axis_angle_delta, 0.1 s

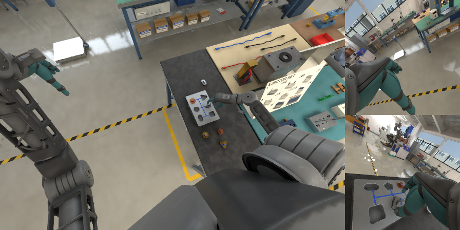R 296 -444 96, 17 18 -97, 85 48 24, 29, tips 15 17 125, 16 78 125, 6 43 74, -10 40 66. L 642 154 478, 0 0 -100, -100 0 0, 96, tips 15 12 123, 21 -106 124, 4 -106 125, -13 -107 122. Base. Camera 202 -31 834, 25 -18 -95, -59 -81 0

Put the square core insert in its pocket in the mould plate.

right position: 0.0 -0.2 -0.1; rotation: 0.41 -0.06 -0.91 8.3; gripper: 2.7; thumb: 0.0 0.2 0.0; index: 0.0 -0.3 0.0; middle: 0.0 0.0 -0.1; ring: 0.0 0.0 -0.1
left position: 0.0 0.0 0.0
